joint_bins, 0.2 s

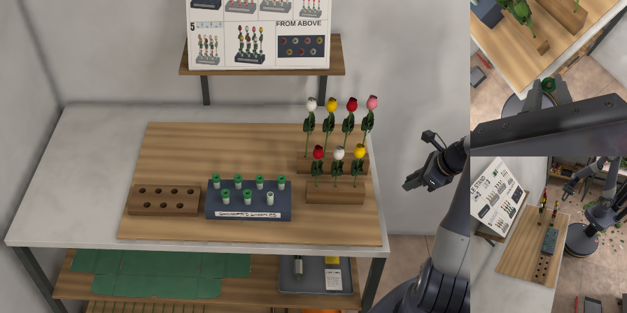R joints 64 30 108 47 47 -117, 330 -286 954, 52 16 -84, 31 -95 0, 24. Torso joints 529. Base. Camera -80 624 2014, 55 -42 -72, -65 -76 -5

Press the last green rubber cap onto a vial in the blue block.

131 112 153 133 124 117 0 128 128 128 128
